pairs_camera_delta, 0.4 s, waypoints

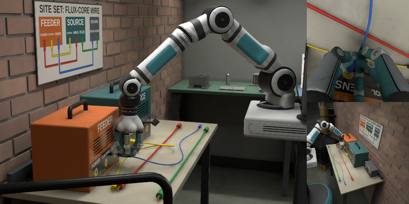R -91 190 1599, -3 98 20, -70 12 -70, 3, tips 0 -10 144, 12 -3 145, 2 3 140, -5 14 145, -14 -8 144. Base. Camera 1359, 1 -98 -20

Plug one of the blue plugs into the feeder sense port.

position x=-1 y=-1 z=+0 rotation rx=+0.0 ry=+0.0 rz=+0.1 grip=+4 thumb thumb_x=+0 thumb_y=-2 thumb_z=+2 index index_x=-1 index_y=+0 index_z=+0 middle middle_x=+4 middle_y=+6 middle_z=+5 ring ring_x=-2 ring_y=-5 ring_z=-1 little little_x=-1 little_y=+3 little_z=+1 | base forward=+0 left=+0 turn_left=+0.0
